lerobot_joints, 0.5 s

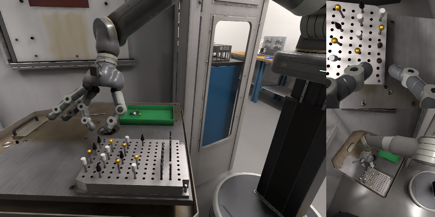R joints 3 65 -30 63 43 75 -47, 803 -115 111, 26 39 -88, 90 -43 8, 24, tips 0 -25 176, 30 124 157, 0 23 178, -30 120 161. Torso joints 852. Base. Camera 806 362 359, -36 -84 -41, -92 40 0
{"j1.pos": 3.1, "j2.pos": 65.5, "j3.pos": -30.2, "j4.pos": 62.9, "j5.pos": 43.0, "j6.pos": 74.8, "j7.pos": -46.5, "grip.pos": 16, "thumb_x.pos": 0.0, "thumb_y.pos": -24.7, "thumb_z.pos": 176.0, "index_x.pos": 30.3, "index_y.pos": 124.3, "index_z.pos": 156.9, "middle_x.pos": 0.0, "middle_y.pos": 22.7, "middle_z.pos": 178.4, "ring_x.pos": -30.3, "ring_y.pos": 120.4, "ring_z.pos": 160.8, "t1.pos": 852.4, "forward.pos": 0.0, "left.pos": 0.0, "turn_left.pos": 0.0}

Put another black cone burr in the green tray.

{"j1.pos": 4.1, "j2.pos": 66.9, "j3.pos": -28.7, "j4.pos": 61.5, "j5.pos": 44.3, "j6.pos": 74.9, "j7.pos": -47.5, "grip.pos": 16, "thumb_x.pos": 0.0, "thumb_y.pos": -24.9, "thumb_z.pos": 175.9, "index_x.pos": 30.3, "index_y.pos": 123.8, "index_z.pos": 157.5, "middle_x.pos": 0.0, "middle_y.pos": 22.8, "middle_z.pos": 178.4, "ring_x.pos": -30.3, "ring_y.pos": 123.2, "ring_z.pos": 158.0, "t1.pos": 852.2, "forward.pos": 0.1, "left.pos": 0.0, "turn_left.pos": 0.0}
